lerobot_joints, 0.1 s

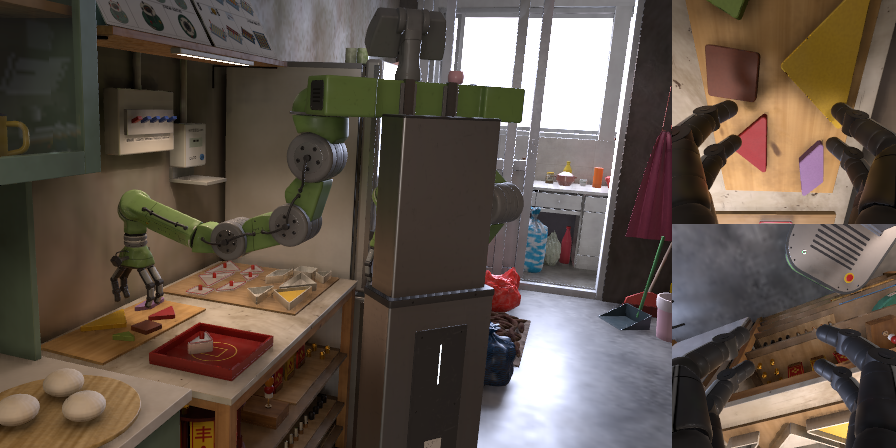R joints -12 -53 75 95 70 -160 -35, 326 -145 109, 0 0 -100, -46 89 0, 60, tips 18 -38 147, 18 37 147, -18 37 147, -18 -38 147. L joints 44 17 41 47 130 135 -51, 451 552 73, -1 -1 -100, 74 68 -1, 84, tips 19 50 146, 18 -50 147, -18 -50 147, -18 51 146. Torso joints 692. Base. Camera -1151 760 616, 88 -44 -20, -44 -90 5
{"right_j1.pos": -11.6, "right_j2.pos": -53.2, "right_j3.pos": 75.1, "right_j4.pos": 95.2, "right_j5.pos": 70.4, "right_j6.pos": -159.6, "right_j7.pos": -35.2, "right_grip.pos": 47, "right_thumb_x.pos": 18.4, "right_thumb_y.pos": -38.3, "right_thumb_z.pos": 146.7, "right_index_x.pos": 18.4, "right_index_y.pos": 37.4, "right_index_z.pos": 146.8, "right_middle_x.pos": -18.4, "right_middle_y.pos": 37.4, "right_middle_z.pos": 146.8, "right_ring_x.pos": -18.4, "right_ring_y.pos": -37.7, "right_ring_z.pos": 146.8, "left_j1.pos": 43.8, "left_j2.pos": 16.7, "left_j3.pos": 41.5, "left_j4.pos": 47.3, "left_j5.pos": 129.9, "left_j6.pos": 134.6, "left_j7.pos": -51.2, "left_grip.pos": 66, "left_thumb_x.pos": 19.0, "left_thumb_y.pos": 49.9, "left_thumb_z.pos": 146.2, "left_index_x.pos": 18.4, "left_index_y.pos": -49.9, "left_index_z.pos": 146.7, "left_middle_x.pos": -18.4, "left_middle_y.pos": -50.1, "left_middle_z.pos": 146.6, "left_ring_x.pos": -18.4, "left_ring_y.pos": 50.7, "left_ring_z.pos": 146.3, "t1.pos": 691.5, "forward.pos": 0.0, "left.pos": 0.0, "turn_left.pos": 0.0}

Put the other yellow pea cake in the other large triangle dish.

{"right_j1.pos": -11.7, "right_j2.pos": -53.2, "right_j3.pos": 75.1, "right_j4.pos": 95.2, "right_j5.pos": 70.3, "right_j6.pos": -159.6, "right_j7.pos": -35.2, "right_grip.pos": 48, "right_thumb_x.pos": 18.4, "right_thumb_y.pos": -38.1, "right_thumb_z.pos": 146.7, "right_index_x.pos": 18.4, "right_index_y.pos": 37.8, "right_index_z.pos": 146.8, "right_middle_x.pos": -18.4, "right_middle_y.pos": 37.8, "right_middle_z.pos": 146.8, "right_ring_x.pos": -18.4, "right_ring_y.pos": -38.0, "right_ring_z.pos": 146.8, "left_j1.pos": 47.5, "left_j2.pos": 26.3, "left_j3.pos": 34.2, "left_j4.pos": 42.0, "left_j5.pos": 133.9, "left_j6.pos": 128.2, "left_j7.pos": -50.7, "left_grip.pos": 67, "left_thumb_x.pos": 19.0, "left_thumb_y.pos": 50.1, "left_thumb_z.pos": 146.2, "left_index_x.pos": 18.4, "left_index_y.pos": -50.2, "left_index_z.pos": 146.7, "left_middle_x.pos": -18.4, "left_middle_y.pos": -50.4, "left_middle_z.pos": 146.6, "left_ring_x.pos": -18.4, "left_ring_y.pos": 51.0, "left_ring_z.pos": 146.2, "t1.pos": 691.5, "forward.pos": 0.0, "left.pos": 0.0, "turn_left.pos": 0.0}
